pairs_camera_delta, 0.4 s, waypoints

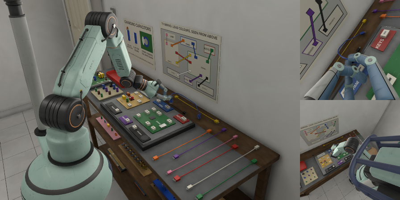R 108 -15 1348, 88 38 29, -40 92 1, 12, tips 0 28 102, 7 -1 142, -6 -1 142. Base. Camera 758, -8 -87 -49

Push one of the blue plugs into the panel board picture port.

position x=-7 y=+9 z=-7 rotation rx=+17.2 ry=-7.1 rz=-7.1 grip=-2 thumb thumb_x=+0 thumb_y=+0 thumb_z=-3 index index_x=-11 index_y=-1 index_z=-6 middle middle_x=+11 middle_y=-1 middle_z=-6 | base forward=+0 left=+0 turn_left=+0.0
